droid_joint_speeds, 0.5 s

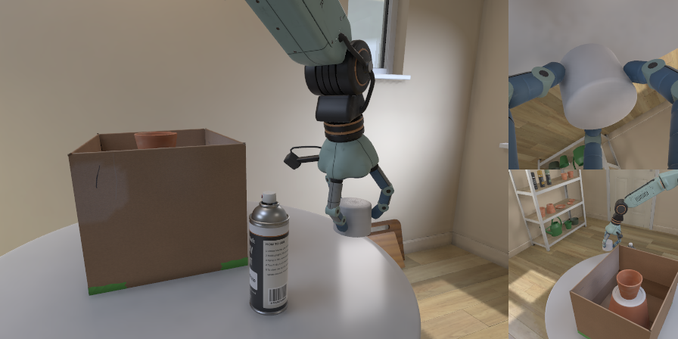R joints 17 43 69 4 40 0, 650 -200 149, 30 -9 -95, 90 -30 32, 58, tips 0 -36 146, 33 19 146, -32 18 146. Torso joints 230. Camera 106 -259 337, 89 41 -21, 42 -91 0

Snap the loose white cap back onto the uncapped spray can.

[-0.13, -0.52, 0.43, -0.08, 0.12, 0.18, 0.69, 0.000, 0.000, 0.000, 0.000, 0.000, 0.000, 0.000, 0.000, 0.000, 0.000]
